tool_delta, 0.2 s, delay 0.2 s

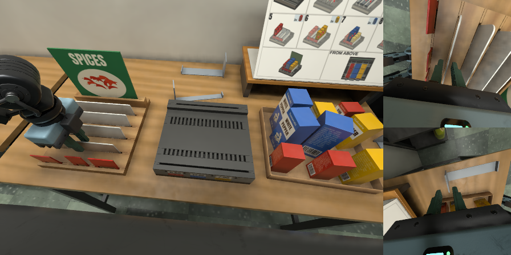R 607 321 266, 0 100 0, -10 0 -100, 26. L -305 391 225, 0 100 0, 9 0 100, 20. Base. Camera 1273, 0 81 58, 100 0 0

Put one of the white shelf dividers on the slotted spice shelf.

R500500500 L500500500500500500480 B500500500
